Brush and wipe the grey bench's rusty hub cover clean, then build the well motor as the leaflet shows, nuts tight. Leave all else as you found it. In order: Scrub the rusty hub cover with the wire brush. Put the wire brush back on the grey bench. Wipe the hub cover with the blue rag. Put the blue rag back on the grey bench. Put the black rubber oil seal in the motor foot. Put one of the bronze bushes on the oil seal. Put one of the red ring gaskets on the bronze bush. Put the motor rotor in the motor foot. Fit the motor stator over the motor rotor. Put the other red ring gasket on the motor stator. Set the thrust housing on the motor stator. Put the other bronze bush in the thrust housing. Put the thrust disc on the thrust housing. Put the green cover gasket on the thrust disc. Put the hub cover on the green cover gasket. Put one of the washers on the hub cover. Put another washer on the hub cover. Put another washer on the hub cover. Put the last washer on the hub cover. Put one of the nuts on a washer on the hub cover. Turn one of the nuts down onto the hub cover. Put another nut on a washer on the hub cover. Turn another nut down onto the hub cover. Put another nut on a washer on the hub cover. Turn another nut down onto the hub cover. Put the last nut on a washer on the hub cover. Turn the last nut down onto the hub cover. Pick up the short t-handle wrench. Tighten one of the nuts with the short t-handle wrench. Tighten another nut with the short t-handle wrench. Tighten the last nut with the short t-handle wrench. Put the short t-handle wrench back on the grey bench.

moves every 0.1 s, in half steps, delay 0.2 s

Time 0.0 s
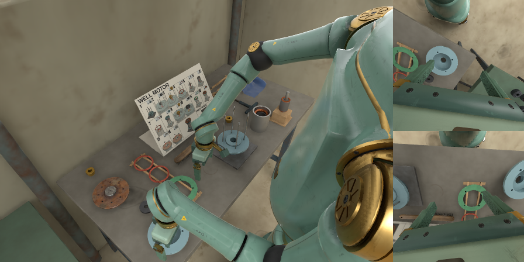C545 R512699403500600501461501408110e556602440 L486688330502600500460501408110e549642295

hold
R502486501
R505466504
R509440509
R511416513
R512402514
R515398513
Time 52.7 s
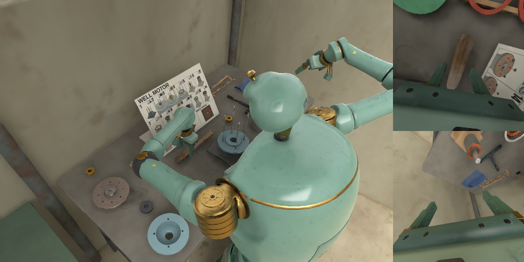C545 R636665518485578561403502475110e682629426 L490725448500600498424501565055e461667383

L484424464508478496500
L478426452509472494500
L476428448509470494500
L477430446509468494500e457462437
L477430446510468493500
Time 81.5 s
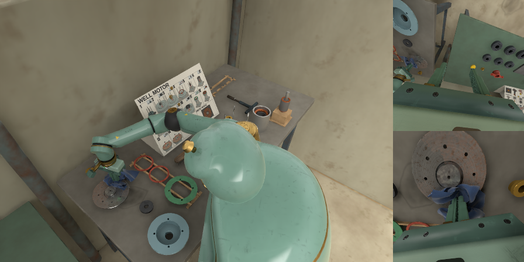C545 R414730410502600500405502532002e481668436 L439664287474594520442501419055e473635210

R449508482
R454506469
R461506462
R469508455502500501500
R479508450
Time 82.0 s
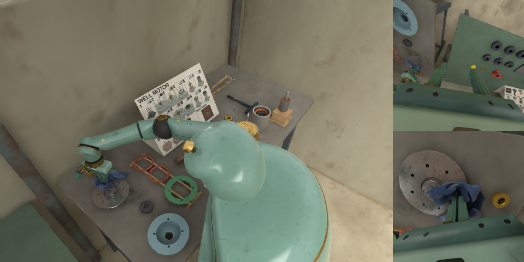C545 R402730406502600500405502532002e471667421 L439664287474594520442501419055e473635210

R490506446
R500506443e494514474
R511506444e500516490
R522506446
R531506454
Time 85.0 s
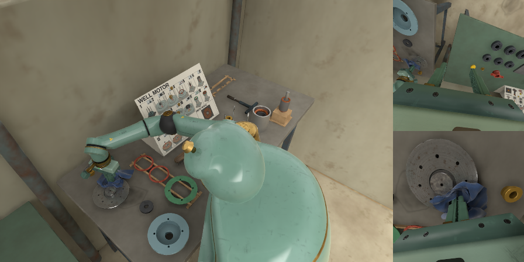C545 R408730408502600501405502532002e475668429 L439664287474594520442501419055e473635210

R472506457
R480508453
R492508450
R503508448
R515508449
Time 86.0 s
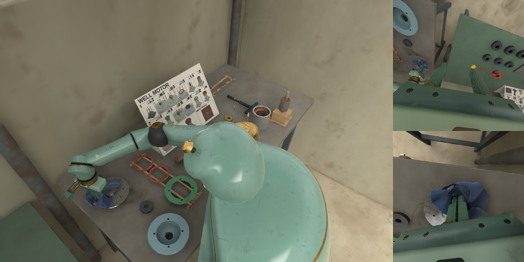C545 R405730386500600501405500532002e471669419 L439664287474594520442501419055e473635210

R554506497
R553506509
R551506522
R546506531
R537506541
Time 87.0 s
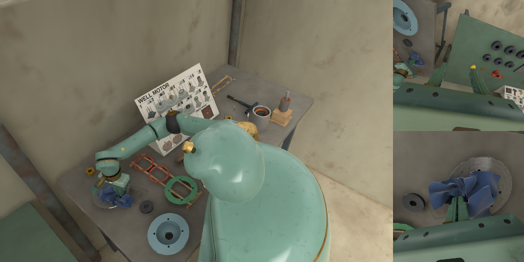C545 R424731395501600500405501532002e484671439 L439664287474594520442501419055e473635210

R476504547
R469504539
R469504529
R474504518
R486504509
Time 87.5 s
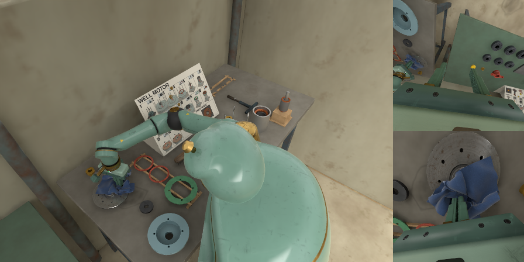C545 R419731406502600500405502532002e483669440 L439664287474594520442501419055e473635210

hold
hold
hold
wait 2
R491504506
R480504510
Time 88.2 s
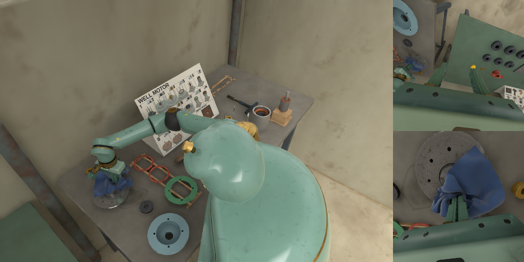C545 R417731408501600501405501532002e482669439 L439664287474594520442501419055e473635210

R466504510
R456504503
R451504492
R454504481
R458504472
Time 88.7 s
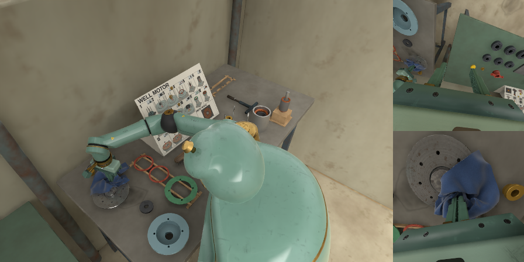C545 R409731409502600501405502532002e476668431 L439664287474594520442501419055e473635210

R464504464
R473504456
R481504451
R490504449
R500504448
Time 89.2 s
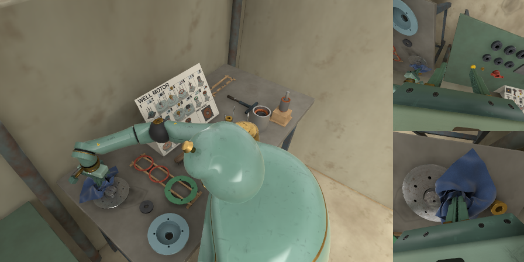C545 R400731401502600501405501532002e469667417 L439664287474594520442501419055e473635210

R510504448
R520504453e506516499
R531504458
R537504463
R534504473
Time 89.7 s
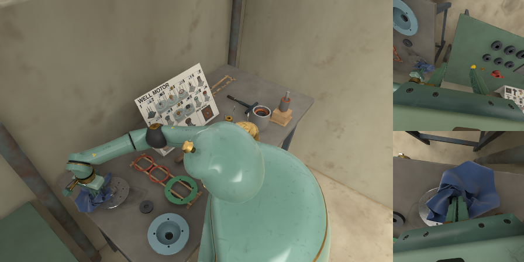C545 R401731388501600501405501532002e469669416 L439664287474594520442501419055e473635210

R527504483
R519504491
hold
hold
hold
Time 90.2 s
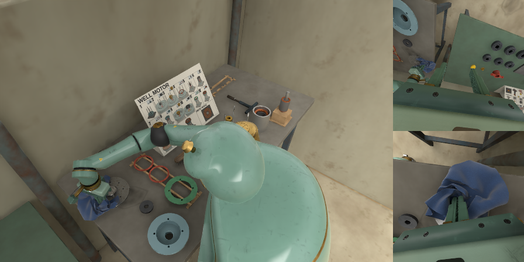C545 R408731383501600501405500532002e471670419 L439664287474594520442501419055e473635210

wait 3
R503490502
R504474505
R502452507
R504436508
R504430508
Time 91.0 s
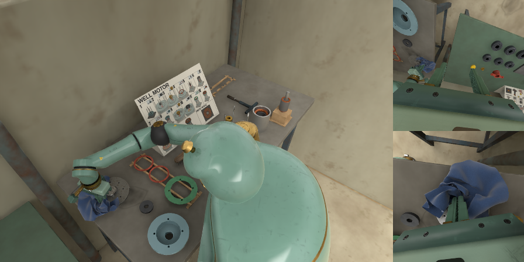C545 R408727384501600501405501532002e471667421 L439664287474594520442501419055e473635210

R506430509
R512426511
R518420513
R524416515
R525412516e512456528
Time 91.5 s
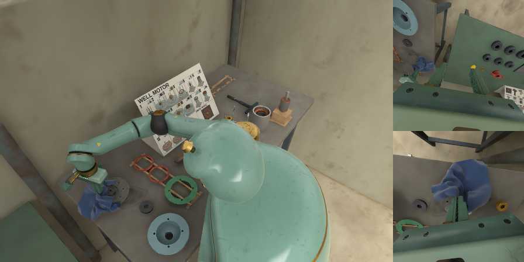C545 R410709386501600501405501532002e472656427 L439664287474594520442501419055e473635210

R527412517e514456525
R530414520
R538420525500498500500
R551432532500494500500
R565446540500488497500
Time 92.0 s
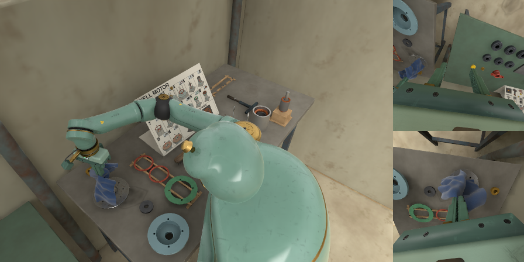C545 R417687390501600501405501532002e476644435 L439664287474594520442501419055e473635210

R579456545500484497500
R587462546500482497500
R589462548501482498500
R587462546501482498500
R585464547500482497500
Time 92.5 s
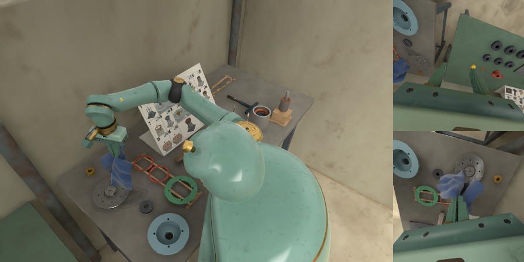C545 R436674401501600501402500520002e491637450 L439664287474594520442501419055e473635210

R572470537500484497500
R552478528500488497500
R527488514
R509496504
hold
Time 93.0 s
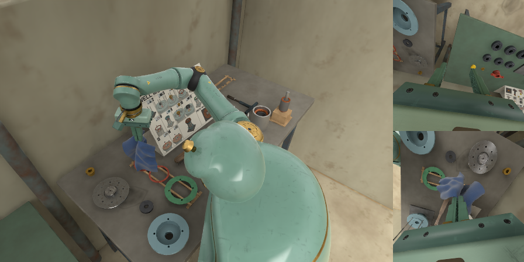C545 R453666411501600501400501507002e505634459 L439664287474594520442501419055e473635210

hold
hold
hold
hold
hold
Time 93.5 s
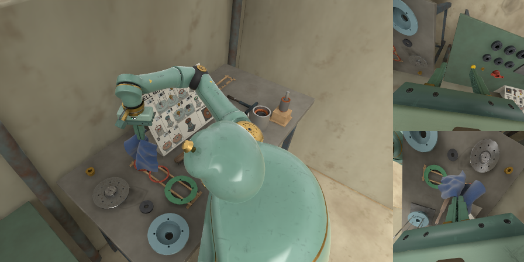C545 R454666411502600501400501507002e505634459 L439664287474594520442501419055e473635210

hold
hold
hold
hold
hold
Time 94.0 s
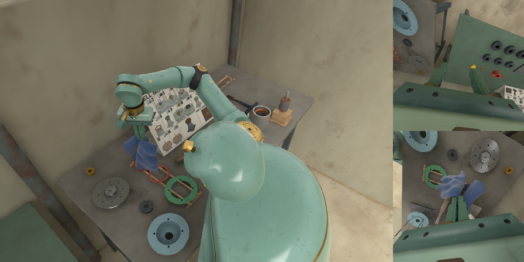C545 R453666411502600501400501507002e505634459 L439664287474594520442501419055e473635210

hold
hold
hold
hold
hold
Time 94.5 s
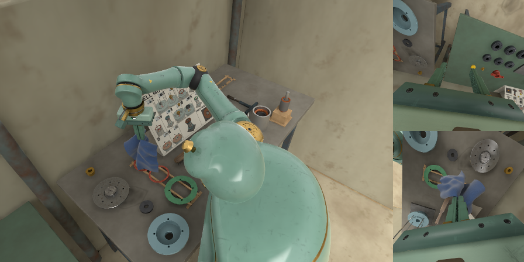C545 R453666411502600501400501507002e505634459 L439664287474594520442501419055e473635210

hold
hold
hold
hold
hold
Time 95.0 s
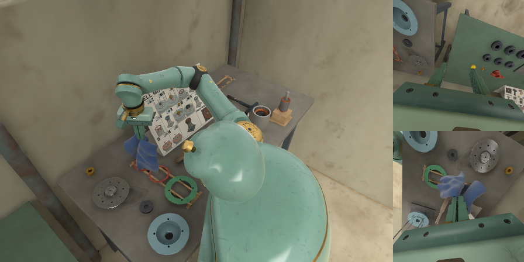C545 R453666411502600501400501507002e505634459 L439664287474594520442501419055e473635210

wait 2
B499497499
B497493498
B495489497
B494485496
B492481495
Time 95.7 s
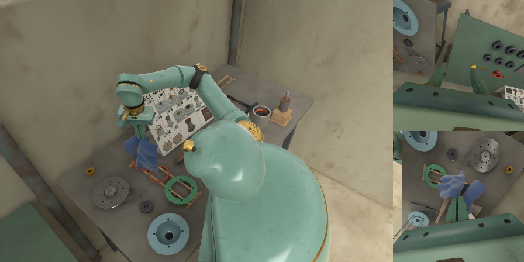C545 R455666413502600501400502507002e507634461 L440664289474594520441501419055e474635212

B491477494
B489473493
B487470492
B486466491
B485463490
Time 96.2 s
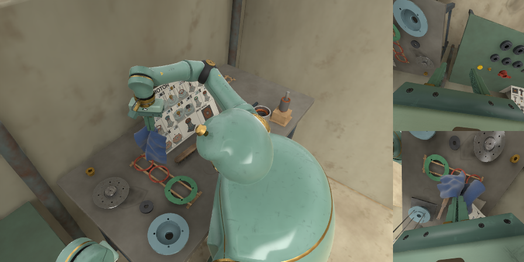C545 R463666425502600501400502509002e517634473 L446664302474594521440501420055e479635226

B483460489
B482457488
B481455488
B480453487
B479451487
